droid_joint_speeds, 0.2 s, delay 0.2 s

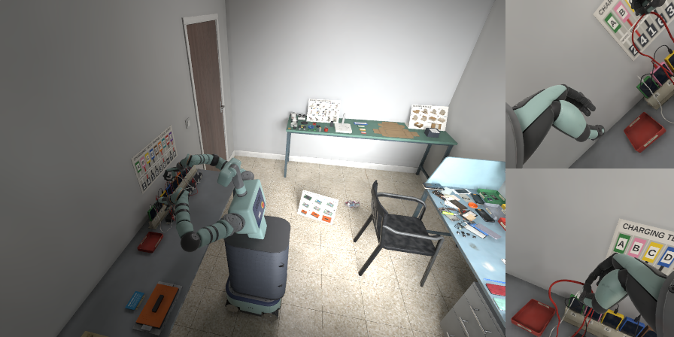R joints 110 46 -48 96 90 -91 114, 586 26 1175, 20 56 -81, 98 -5 20, 0, tips 15 32 91, 16 43 92, 6 37 56. L joints 134 95 -84 127 101 -86 91, 510 239 1142, 34 0 -94, -94 0 -34, 29, tips 12 -19 104, 18 -60 106, 3 -60 105. Torso joints 154. Base. Camera -260 1188 2147, 19 -81 -55, -98 -22 -1

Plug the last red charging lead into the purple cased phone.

[0.40, -0.13, 0.06, -0.58, 0.30, -0.19, -0.25, 1.00, 0.000, 0.000, 0.000, 0.000, 0.000, 0.000, 0.000, 0.000, 0.000, 0.00, 0.00, 0.00, 0.00, 0.00, 0.00, 0.00, 0.64, 0.000, 0.000, 0.000, 0.000, 0.000, 0.000, 0.000, 0.000, 0.000, 0.000, 0.000, 0.000, 0.00]
